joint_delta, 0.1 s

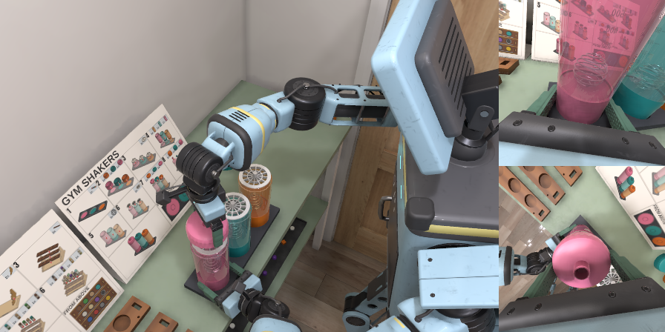R joints 104 -9 -88 53 -86 95 -160, 499 85 251, 0 -1 -100, 66 -75 0, 95. L joints 73 38 -117 102 -49 -48 -55, 492 91 32, 83 -52 -22, -53 -85 0, 82. Torso joints 515. Base. Camera 281 651 1106, 14 -66 -74, -98 -20 0

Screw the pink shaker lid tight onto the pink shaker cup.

R492499497505494489494490 L500501500500499500501490 B500500500
